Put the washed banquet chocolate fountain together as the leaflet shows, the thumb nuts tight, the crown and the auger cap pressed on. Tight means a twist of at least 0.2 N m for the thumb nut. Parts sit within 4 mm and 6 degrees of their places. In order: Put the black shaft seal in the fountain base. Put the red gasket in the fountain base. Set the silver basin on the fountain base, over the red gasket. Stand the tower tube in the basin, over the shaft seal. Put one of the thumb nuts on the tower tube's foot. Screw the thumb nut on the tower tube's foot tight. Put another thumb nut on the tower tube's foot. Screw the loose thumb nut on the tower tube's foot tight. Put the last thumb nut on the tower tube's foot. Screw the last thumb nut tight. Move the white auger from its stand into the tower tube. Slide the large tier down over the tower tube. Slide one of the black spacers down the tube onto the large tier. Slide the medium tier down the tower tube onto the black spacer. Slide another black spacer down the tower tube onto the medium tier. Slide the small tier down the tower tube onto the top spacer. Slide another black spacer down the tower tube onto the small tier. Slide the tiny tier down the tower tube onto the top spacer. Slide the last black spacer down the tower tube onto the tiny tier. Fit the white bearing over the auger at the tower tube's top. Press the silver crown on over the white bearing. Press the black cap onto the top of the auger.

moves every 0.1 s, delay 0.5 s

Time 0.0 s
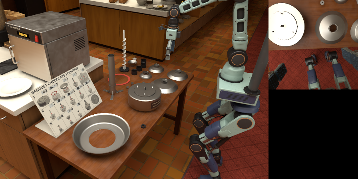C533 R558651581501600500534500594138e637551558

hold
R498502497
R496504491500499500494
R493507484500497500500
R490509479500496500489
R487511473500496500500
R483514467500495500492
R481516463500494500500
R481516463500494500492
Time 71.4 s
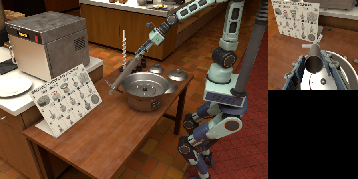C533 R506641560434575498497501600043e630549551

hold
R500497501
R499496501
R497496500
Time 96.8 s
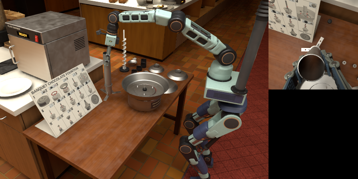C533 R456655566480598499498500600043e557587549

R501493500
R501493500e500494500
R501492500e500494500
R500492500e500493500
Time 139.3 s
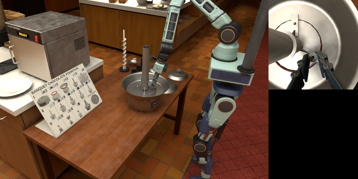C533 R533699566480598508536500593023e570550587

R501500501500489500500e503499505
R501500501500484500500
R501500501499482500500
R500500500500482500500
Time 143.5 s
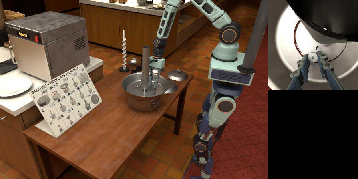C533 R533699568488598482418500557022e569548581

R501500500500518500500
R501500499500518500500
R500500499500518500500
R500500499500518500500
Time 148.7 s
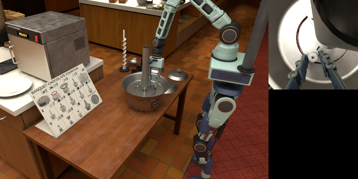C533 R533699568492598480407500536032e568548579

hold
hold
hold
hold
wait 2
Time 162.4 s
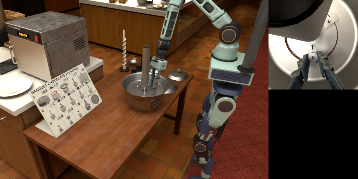C533 R533699567481598491456500590023e571547583

R499500499499528500500
R499500499499520500500
R500500499499511501500
hold
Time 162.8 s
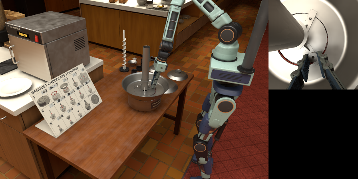C533 R533699566479598502506499600023e573551592

hold
R500500500500499500515
R500500500500499500508
hold
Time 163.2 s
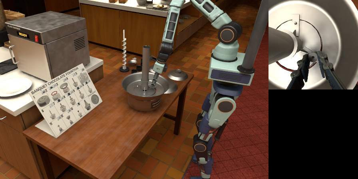C533 R533699566480598508537500593023e572553592

hold
R500500499500499500500
R500500500500493500500
R500500501500484500500
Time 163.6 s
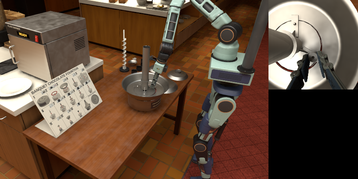C533 R533699566480598508536500593030e572553592

R500500501500475500500e504495500
R500500501500469499500
R500500502500467499500
R500500501500467500500
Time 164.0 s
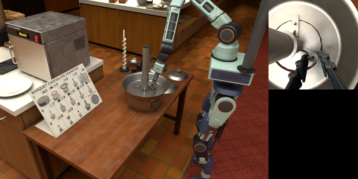C533 R533699566479598507532500595031e572552592

R500500501500466500500
R500500502500466500500
R499500501500467500500
R499500502500467500500
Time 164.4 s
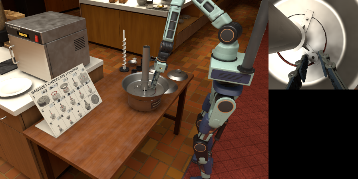C533 R533699567479598498489500599031e573549589

R499500501500466500500e491501484
R499500501500467500500
R499500500500473500500
R499501501500480500500
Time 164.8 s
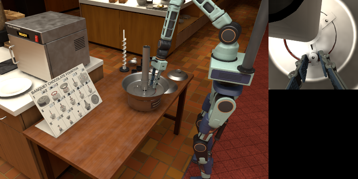C533 R533699567483598487442500581031e570547582

R499501500501490500500
hold
R500500500500500500500
hold
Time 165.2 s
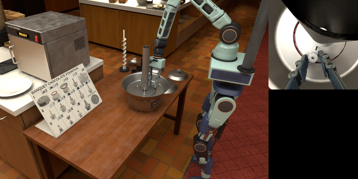C533 R533699568490598480411500545031e567548577

hold
hold
R500500500500500500487
hold
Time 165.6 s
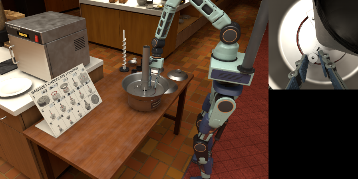C533 R533699568492598480407500536031e566548576

hold
hold
hold
hold
R500499500500508500500
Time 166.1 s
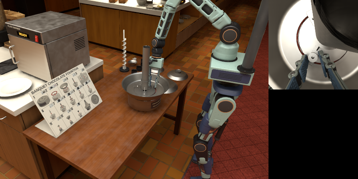C533 R533699568492598480407500536023e566548576

R500499500500517500500
R500499499500525500500
R500499499500531500500
R500499499500533500500
R500499499500534500500
R500499498499534500500
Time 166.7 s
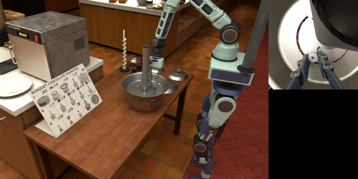C533 R533699568491598481410500544023e567548577

R500499498499533500500
R500499498499534500500e509508525
R500499498499534500500
R499499498498533500500
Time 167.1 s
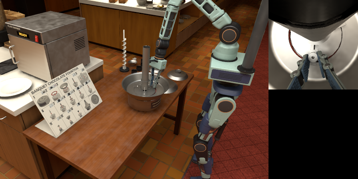C533 R533699567483598488440499580023e570547582

R499499498498532501500e501509512
R499499499499527501500
R499499499499520501500
R499499499499511500500
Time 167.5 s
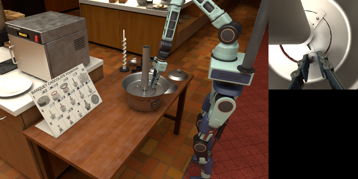C533 R533699567479598499487499599023e573550591

hold
hold
R500499500500499501500
hold
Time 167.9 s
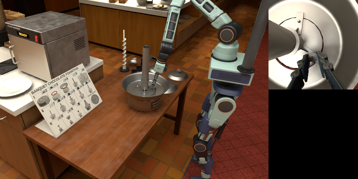C533 R533699566480598507531500595023e572553593

hold
hold
hold
R500499500500500500514
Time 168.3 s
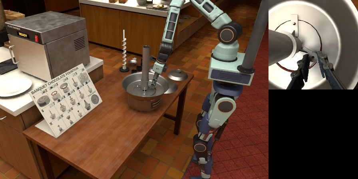C533 R533699566481598508537500593023e572553593

R500499500500500500508
hold
hold
R500501500500496500500
R500500500500488500500e503499503
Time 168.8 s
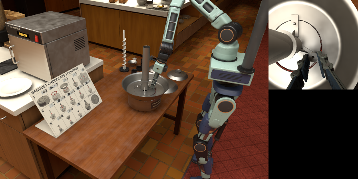C533 R533699566480598508537500593024e572553593

R500500501500479500500
R501500502500472500500
R500500501500468500500
R500500501500466500500
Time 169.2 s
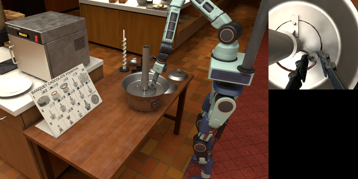C533 R533699566480598507535500594031e573553593

R500500501500466500500
R500500501500466500500
R499500501500467500500
R499500501500467500500
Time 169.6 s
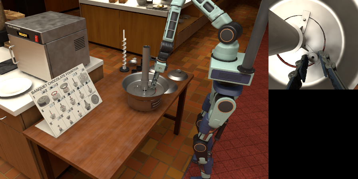C533 R533699567479598499496500600031e574550592

R499500501500466500500e489500477
R499500501500467500500
R498500501501470500500
R499500501501476499500
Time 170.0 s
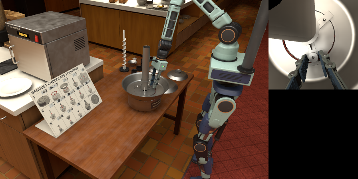C533 R533699567482598488447500585031e571547583

R500500500500485499500
R500501500500494500500
hold
R500500500
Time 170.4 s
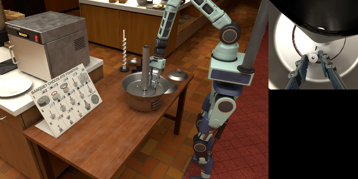C533 R533699568489598481413500549031e567548576

R500500500500500500500
hold
R500500500
R500500500500500500487
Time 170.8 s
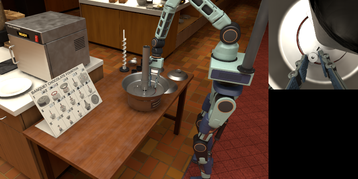C533 R533699569493598480407500537031e566548575

hold
hold
hold
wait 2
R500500500500508500500
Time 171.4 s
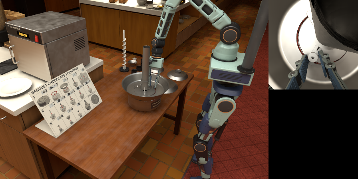C533 R533699568493598480407500537023e566548575

R500500500500517500500
R500500499500525500500
R500500499500531500500
R500500499500533500500
R500500499500534500500
R500500499499533500500
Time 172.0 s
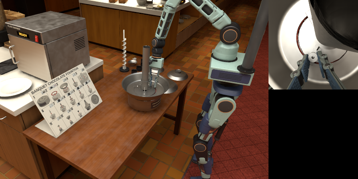C533 R533699568491598481410500544023e567548575

R500500499499533500500e511508531
R500500499499534500500e510511530
R500500498498534500500
R499500498498533500500e503511517
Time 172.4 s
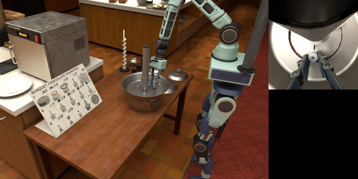C533 R533699567483598488440499580023e570547582

R499500498499532500500
R499500499499527501500
R499499499499520501500
R499499500499510500500
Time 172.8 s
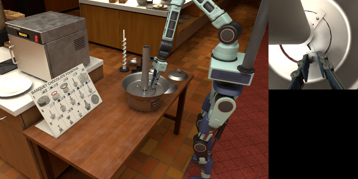C533 R533699567479598498487499599023e574551593

hold
R500500500500501501500
hold
hold
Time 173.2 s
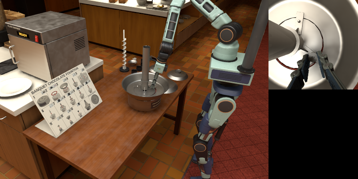C533 R533699566480598507531500595023e573554595

R499499500500499500514
R499499500500499500508
R500500500
hold
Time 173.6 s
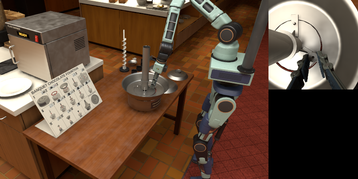C533 R533699566480598508537500593023e573554596

R501500500500499500500
R500500500500492500500e502500503
R500500501500484500500
R501501501500476500500
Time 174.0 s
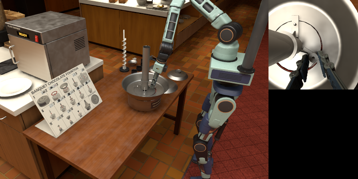C533 R532699566480598508536500593031e573554595

R501500501500469500500e504492496
R500500501500467500500
R499499502500466500500
R500500501500466499500
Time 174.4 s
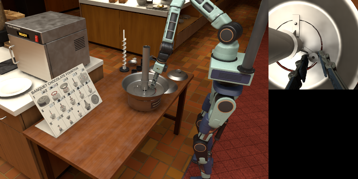C533 R532699566479598506529500596031e574554596

R500500501500466500500
R498499501500466500500
R499500502500466500500e486497466
R499500501500467500500
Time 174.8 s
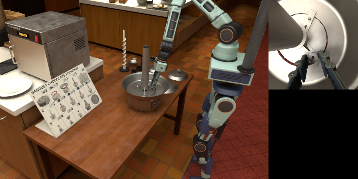C533 R533699567479598496483500599031e574550592

R500500501501468500500
R499500501501473500500
R499501500500480500500
R500501500500489499500
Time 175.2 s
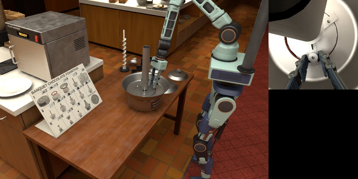C533 R533699568483598486436500577031e569547577

hold
hold
R500500500500500500487
hold
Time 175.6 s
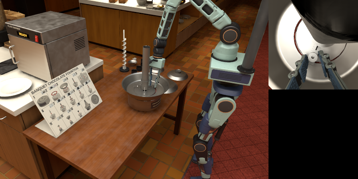C533 R533699568491598480409500542031e566548574

hold
hold
hold
hold
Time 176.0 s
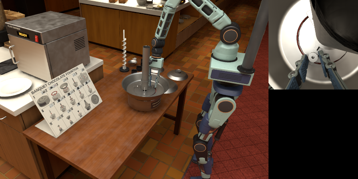C533 R533699568493598480407501537031e565548573

R500500500500508501500
R500500499500517501500
R500500499500525500500
R500500499500531499500
R500500499500534499500
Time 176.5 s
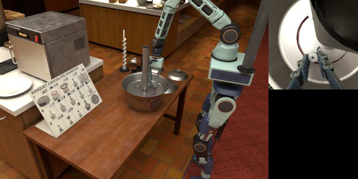C533 R533699568493598480407501536023e565548573

R500500499499534500500
R500500498499533500500e515506540
R500500498499533500500e516512544
R500500498498534500500
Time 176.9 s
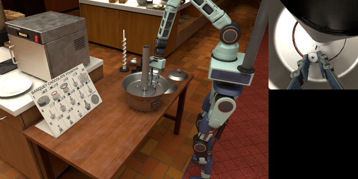C533 R533699568486598484425500567023e568547576

R500500498498534501500
R499500498498534501500
R499500498499532500500e499511511
R499500498499526500500
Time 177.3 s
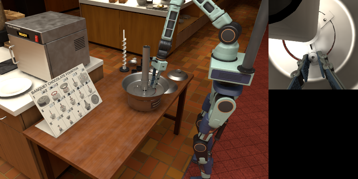C533 R533699567480598495468499595023e573549590

R499500499499520501500
R499500499499511501500
hold
hold
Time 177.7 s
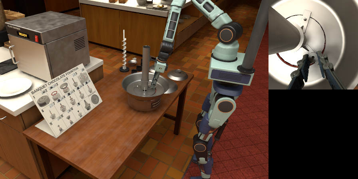C533 R533699566480598505519499598023e575555598

R499500500499500500514
R499500500499500500508
R500500500
hold
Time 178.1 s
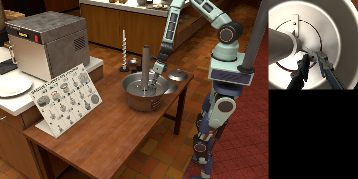C533 R533699566480598508537500593023e574556598

R501500500500498500500
R500500500500492500500
R500500500500484500500
R501500501500475500500
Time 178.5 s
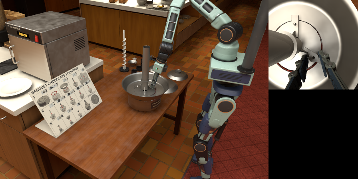C533 R532699566480598507537500593031e574556598

R501500501500469500500e504492498
R500500502500467500500
R499500502500466500500
R500500501500466500500
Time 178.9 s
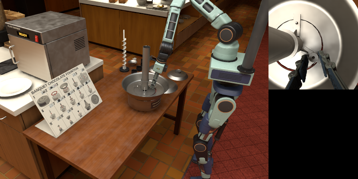C533 R533699566480598505525500597031e575555598

R500501501500467500500
R498500501500467500500
R498499501500466500500
R499499501501466500500
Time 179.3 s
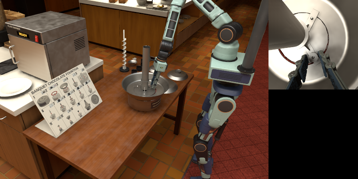C533 R533699567479598495476500597031e575550594

R500500502501468500500e491504483
R500501500500473500500
R500501500500480500500
R500500501501490500500
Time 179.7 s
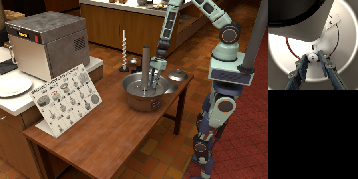C533 R533699567484598485432501573031e567547575

R500500500500497500500
hold
hold
hold
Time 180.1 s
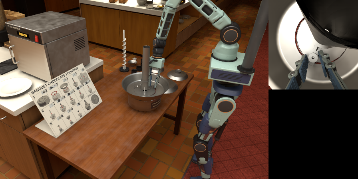C533 R533699568492598480408500539031e565548571

R500500500501500500487
hold
hold
hold
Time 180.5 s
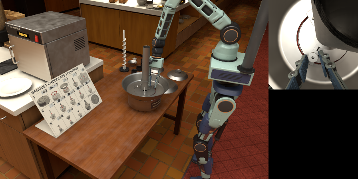C533 R533699568492598480407500537031e565548571

hold
hold
hold
hold
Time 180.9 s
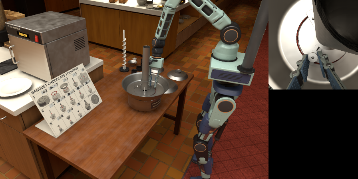C533 R533699568492598480407500537023e564548570

R500500500500508500500
R500500500500517500500
R500500500500525500500
R501500499499531500500e507496508
R500500499499534500500
R500500499499533499500
R501501499499532499500e518508550
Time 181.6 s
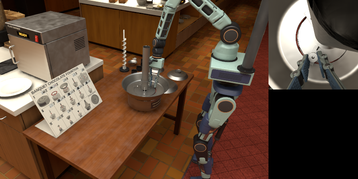C533 R533699568490598482412500548023e565548571

R501500499499532500500
R500500499498532501500
R500500498498533501500
R500500498499533500500
